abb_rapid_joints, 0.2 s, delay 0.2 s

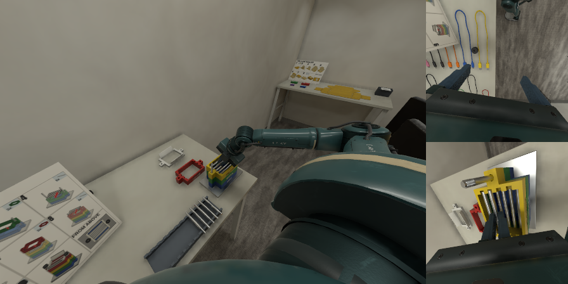R joints 41 78 -58 114 -118 54 118, 454 -357 110, 44 10 -89, -87 -18 -45, 7. L joints 91 138 -85 140 -86 94 -88, 131 459 227, 0 0 -100, -100 0 0, 110. Torso joints 440. Base. Head -36 37. Camera 99 -51 581, 64 -47 -61, -59 -81 0
T_ROB_R: MoveAbsJ [40.6,78.1,-58.1,114.1,-117.6,54.1,118.1], vmax, fine, tool0;
T_ROB_R: g_MoveTo 6.6;
T_ROB_L: MoveAbsJ [91.4,138.4,-85.3,140.4,-86.4,94.3,-88.2], vmax, fine, tool0;
T_ROB_L: g_MoveTo 110.0;
Set_torso [439.7];
Set_base [0.0,0.0,0.0];
Set_head [-36.0,37.3];

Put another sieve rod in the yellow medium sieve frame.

T_ROB_R: MoveAbsJ [40.2,77.8,-58.3,113.9,-118.3,53.8,118.4], vmax, fine, tool0;
T_ROB_R: g_MoveTo 0.0;
T_ROB_L: MoveAbsJ [91.4,138.3,-85.3,140.4,-86.4,94.3,-88.1], vmax, fine, tool0;
Set_base [0.1,0.0,0.0];
